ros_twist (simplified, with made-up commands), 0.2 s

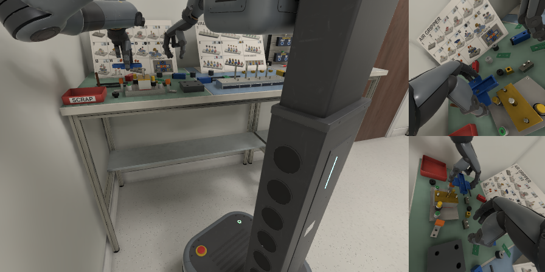R 509 -28 987, 0 1 -100, 88 47 0, 36, tips 17 20 124, 26 73 125, 6 73 125, -13 40 66. L 594 145 954, 0 0 -100, -92 38 0, 76, tips 16 -1 124, 28 -94 125, 6 -94 124, -13 -42 57. Base. Camera -278 454 1104, 68 -55 -48, -63 -78 1

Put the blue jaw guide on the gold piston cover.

right_twist: {linear: {x: 0.000, y: 0.000, z: 0.000}, angular: {x: 0.00, y: 0.00, z: 0.00}}
right_gripper: {position: 0.037}
right_thumb: {thumb_x: 0.000, thumb_y: 0.000, thumb_z: 0.000}
right_index: {index_x: 0.000, index_y: 0.000, index_z: 0.000}
right_middle: {middle_x: 0.000, middle_y: 0.000, middle_z: 0.000}
right_ring: {ring_x: 0.000, ring_y: 0.000, ring_z: 0.000}
left_twist: {linear: {x: -0.179, y: -0.070, z: 0.035}, angular: {x: 0.00, y: 0.00, z: 0.00}}
left_gripper: {position: 0.062}
left_thumb: {thumb_x: 0.000, thumb_y: 0.000, thumb_z: 0.000}
left_index: {index_x: 0.000, index_y: 0.000, index_z: 0.000}
left_middle: {middle_x: 0.000, middle_y: 0.000, middle_z: 0.000}
left_ring: {ring_x: 0.000, ring_y: 0.000, ring_z: 0.000}
cmd_vel: {linear: {x: 0.000, y: 0.000}, angular: {z: 0.00}}
